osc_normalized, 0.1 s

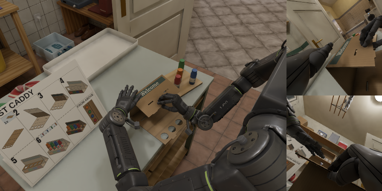R 457 -82 112, 92 28 -28, 30 -2 96, 2, tips 12 30 104, 17 42 105, 3 47 105, -11 48 103, -25 45 93. L 531 16 116, 9 -48 -87, -43 77 -47, 21, tips 46 -87 62, 23 -112 90, 4 -129 85, -17 -127 75, -34 -103 72. Base. Camera 128 490 838, 41 -56 -72, -80 -60 1

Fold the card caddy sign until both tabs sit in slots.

[0.000, 0.000, 0.000, 0.000, 0.000, 0.000, 1.00, 0.000, 0.000, 0.000, 0.000, 0.000, 0.000, 0.000, 0.000, 0.000, 0.000, 0.000, 0.000, 0.000, 0.000, 0.000, 0.001, -0.026, -0.008, 0.018, -0.003, -0.014, 0.48, 0.000, 0.000, 0.000, 0.000, 0.000, 0.000, 0.000, 0.000, 0.000, 0.000, 0.000, 0.000, 0.000, 0.000, 0.000, 0.000, 0.000, 0.000]
